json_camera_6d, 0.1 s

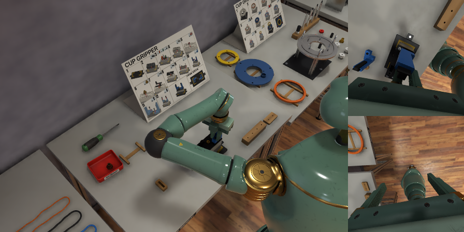R 758 -57 1293, 0 65 76, 82 43 -37, 110. L 167 81 1320, 0 65 76, 84 41 -35, 15. Base. Camera 1184, 0 -65 -76
{"right": {"position": [0.758, -0.057, 1.293], "rotation": [0.573, -0.624, 0.531, 0.820, 0.434, -0.373], "gripper": 0.110}, "left": {"position": [0.167, 0.081, 1.320], "rotation": [0.538, -0.644, 0.543, 0.843, 0.408, -0.351], "gripper": 0.015}, "base": [0.000, 0.000, 0.000]}

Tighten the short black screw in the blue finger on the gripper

{"right": {"position": [0.758, -0.058, 1.293], "rotation": [0.573, -0.624, 0.532, 0.820, 0.435, -0.373], "gripper": 0.110}, "left": {"position": [0.167, 0.081, 1.321], "rotation": [0.097, -0.759, 0.643, 0.995, 0.071, -0.066], "gripper": 0.023}, "base": [0.000, 0.000, 0.000]}
